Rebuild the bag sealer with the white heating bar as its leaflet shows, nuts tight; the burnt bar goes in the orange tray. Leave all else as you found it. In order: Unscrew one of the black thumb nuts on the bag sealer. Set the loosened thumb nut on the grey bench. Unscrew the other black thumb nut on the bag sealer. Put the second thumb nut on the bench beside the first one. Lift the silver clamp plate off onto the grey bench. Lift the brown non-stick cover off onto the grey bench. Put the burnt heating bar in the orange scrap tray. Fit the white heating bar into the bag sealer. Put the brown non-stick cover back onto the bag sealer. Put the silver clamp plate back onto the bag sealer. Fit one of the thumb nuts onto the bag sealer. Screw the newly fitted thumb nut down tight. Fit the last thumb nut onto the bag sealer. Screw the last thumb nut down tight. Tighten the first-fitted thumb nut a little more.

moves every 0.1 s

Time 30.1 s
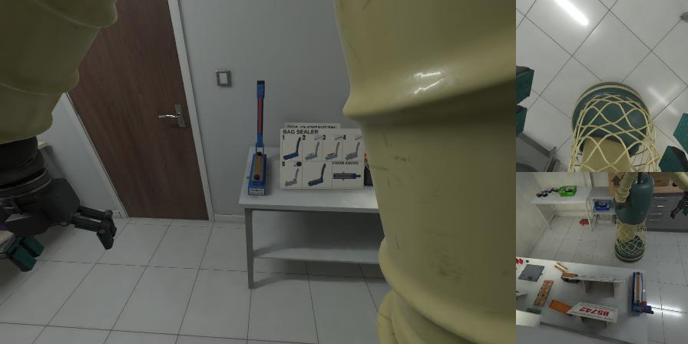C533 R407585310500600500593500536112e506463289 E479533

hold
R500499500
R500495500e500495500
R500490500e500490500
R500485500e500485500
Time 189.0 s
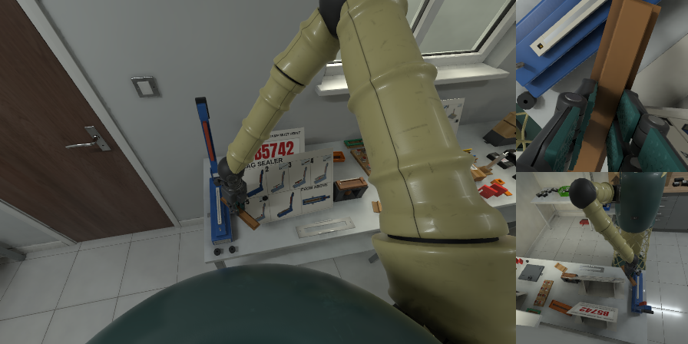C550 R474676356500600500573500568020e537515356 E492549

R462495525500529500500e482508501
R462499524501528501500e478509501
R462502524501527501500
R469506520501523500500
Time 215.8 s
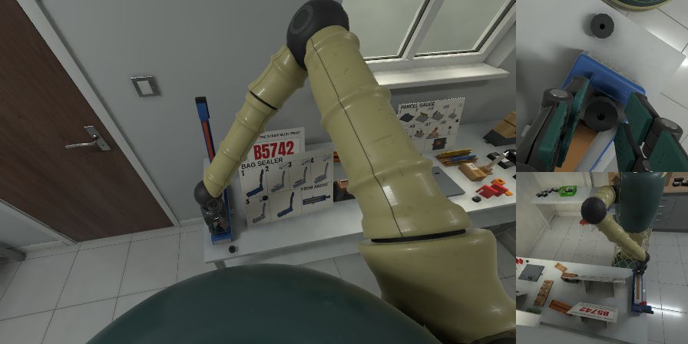C550 R459685337500600500413500451036e526530361 E492549

R500499500500450500500e502501501
R500500500500450500500e501502501
R500500499500450500500e501501500
R499500500500451500500e500501500
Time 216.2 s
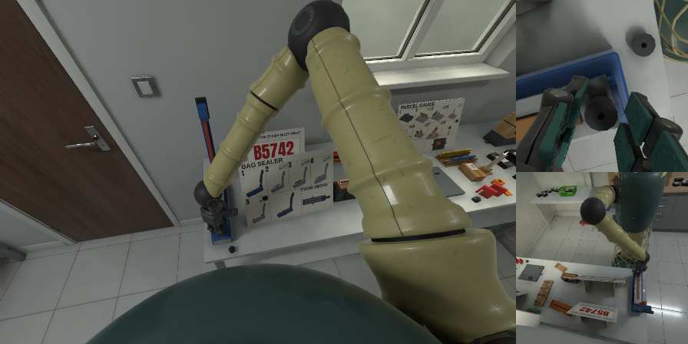C550 R459685337500600500462500407036e526531361 E492549

R499501499500451500500e500502500
R500500500500463500500e500501501
R500500500500483500500
hold
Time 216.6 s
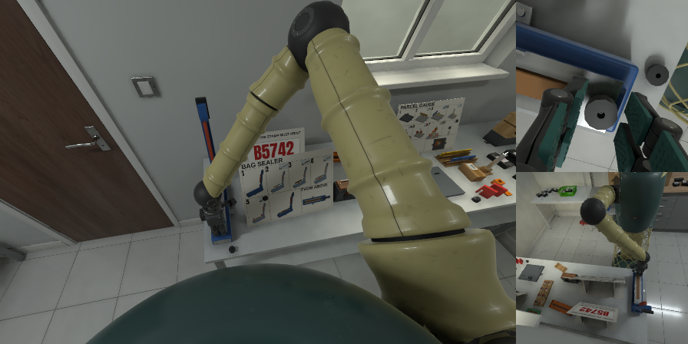C550 R458685337500600500522500403036e526531361 E492549

R500500499500500500484
hold
hold
hold
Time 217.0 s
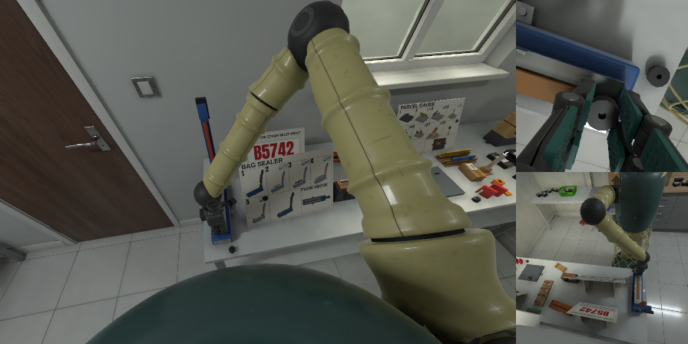C550 R458685337500600500523500403023e526531361 E492549

hold
R500500499500501500495
hold
hold
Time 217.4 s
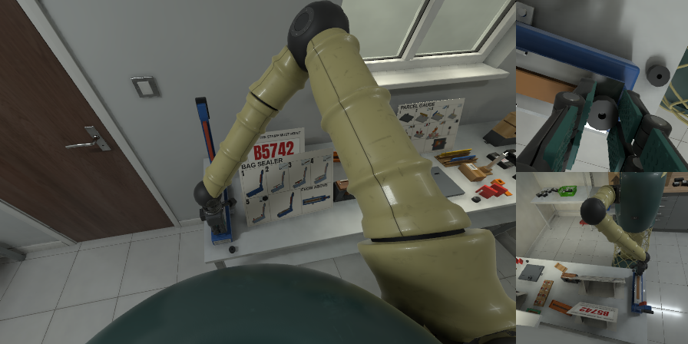C550 R458685337500600500522500402023e526531361 E492549

R500500499499521500500
R500500499499542500500e500500500
R500500499500549500500e500500500
R500500499500549500500e500501500
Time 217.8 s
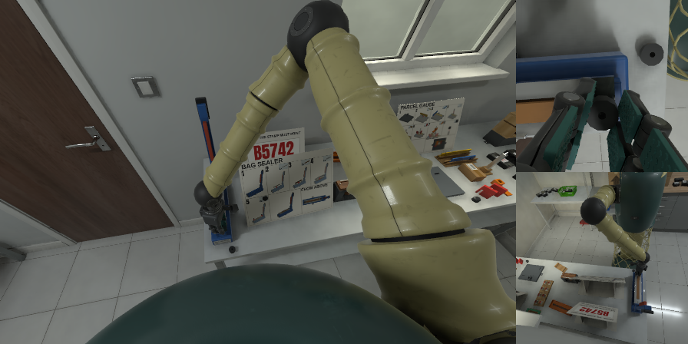C550 R459685337500600500474500404023e526531361 E492549

R500500499500550500500e500500499
R500500499500551500500e499499499
R500500499499550500500e499499500
R500500499499550500500e498499500
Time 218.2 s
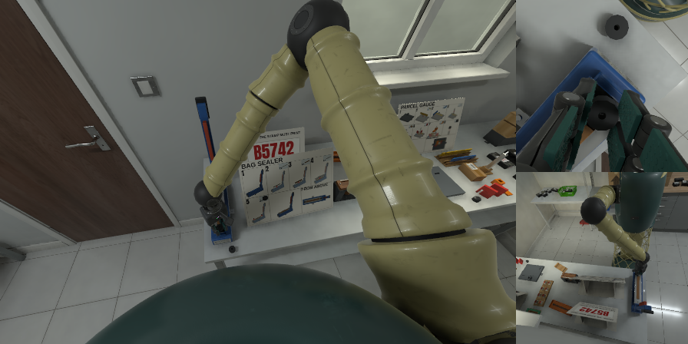C550 R459685338500600500415500448023e526530361 E492549

R500500499500550500500e499500499
R500499499500550500500e500500499
R500499498500550500500e499500500
R500499498500550500500e498499500
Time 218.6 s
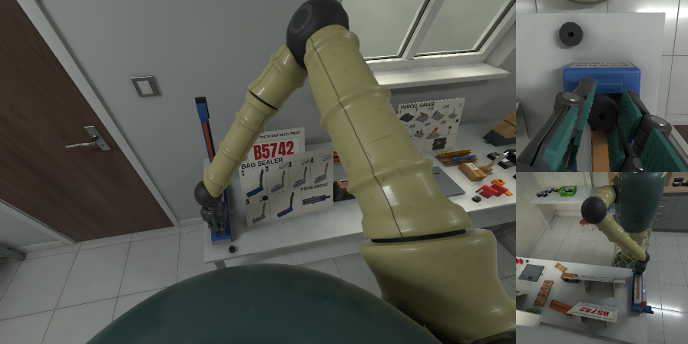C550 R459685337500600500402500520023e525530361 E492549

R500499498499550500500e499499499
R500499498499549500500e499499499
R499499498500550500500e499499499
R499499499500550500500e499499499
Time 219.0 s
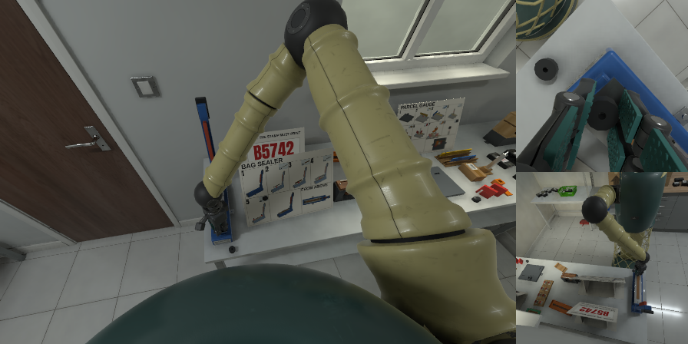C550 R459685337500600500443500582023e524529360 E492549

R500499499499550500500e499499499
R500499499499550500500e499498499
R500499499500551500500e499498499
R500499499500552500500e500499500
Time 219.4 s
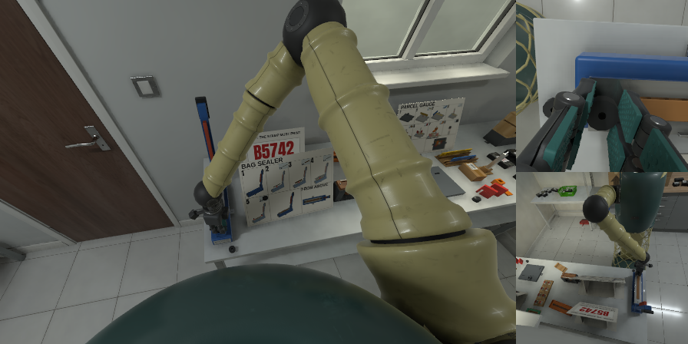C550 R459685337500600500515500599023e523528360 E492549

R500499500499552500500e499498500
R500499499499552500500e498497498
R500499499500551500500e498498498
R500499499500551500500e498498499
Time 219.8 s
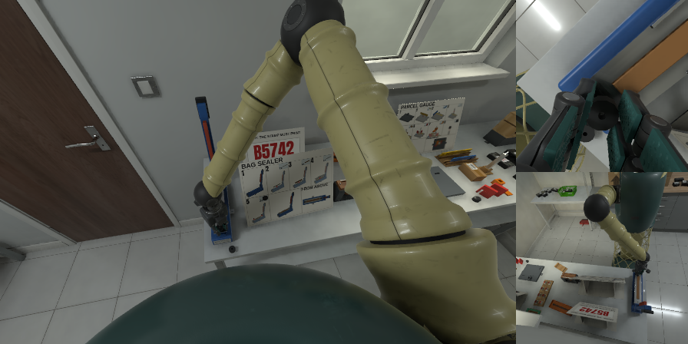C550 R459685337500600500574500567023e522527359 E492549

R500499499500551500500e497497499
R499499499500551500500e496497497
R500499500500552500500e496496497
R500499500500552500500e495495497
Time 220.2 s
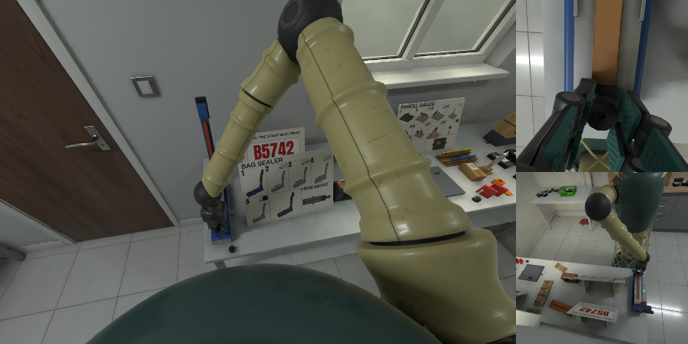C550 R459685337500600500600500496023e520526358 E492549

R500499500500552500500e495495497
R500499499500552500500e494495496
R500499499500537500500
R500499499500515500514
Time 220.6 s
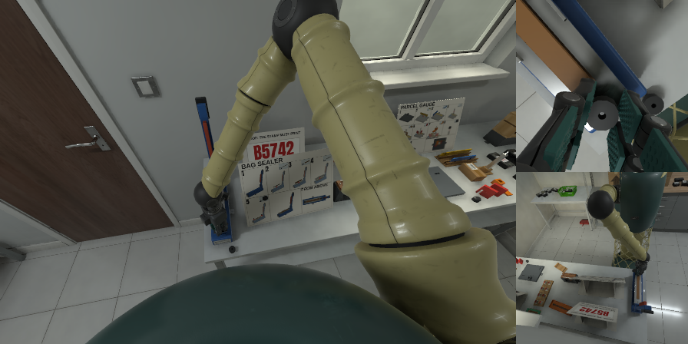C550 R459685337500600500567500426023e518525357 E492549

R500499499500503500513
hold
hold
hold
R500500501
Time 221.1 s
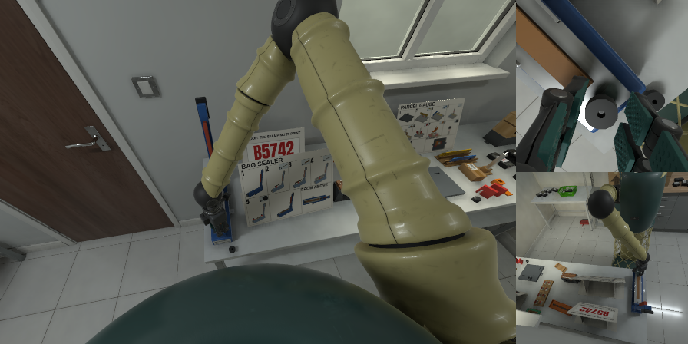C550 R459685337500600500565500424036e518524357 E492549

R499501501
hold
hold
hold
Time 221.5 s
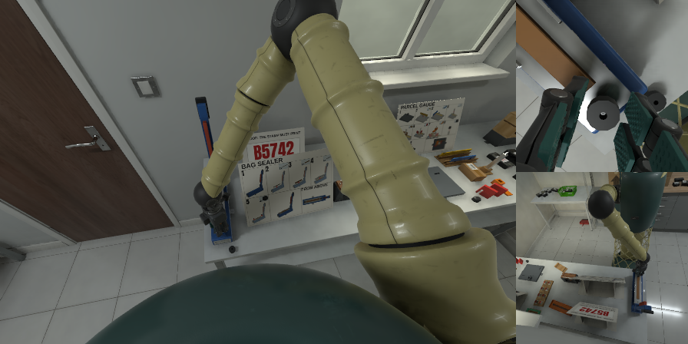C550 R458685338500600500565500424036e517525357 E492549

R500500500500478500500e505503503
R500500500500456500500e508505504
R501500500500449500500e507505504
R501500500500448500500e506505504
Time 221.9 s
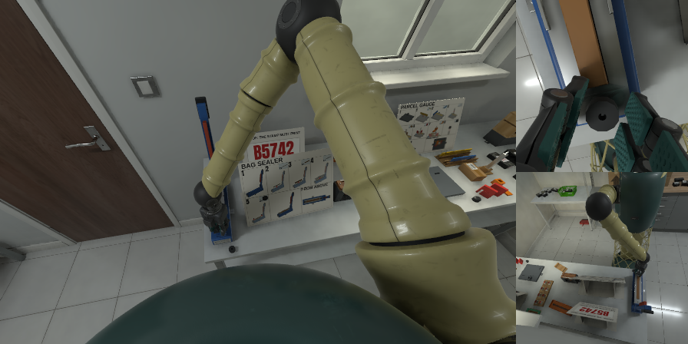C550 R458685337500600500597500476036e520526358 E492549

R499500500500449500500e505504503
R499500500500450500500e504504502
R500499500500449500500e504503502
R500499500500449500500e504503502
